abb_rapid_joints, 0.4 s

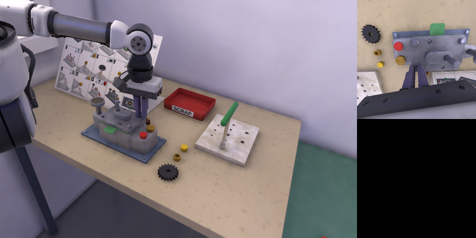R joints -66 98 93 127 86 83 108, 621 19 98, 0 0 -100, -19 98 0, 9. Torso joints 659. Base. Camera 124 -336 517, 74 34 -58, 46 -88 7
MoveAbsJ [-66.5,97.8,93.4,127.5,85.6,82.6,108.5], vmax, fine, tool0;
g_MoveTo 8.7;
Set_torso [658.5];
Set_base [0.0,0.0,0.0];

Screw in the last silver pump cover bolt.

MoveAbsJ [-66.5,97.9,93.1,127.5,85.3,82.7,108.5], vmax, fine, tool0;
g_MoveTo 18.7;
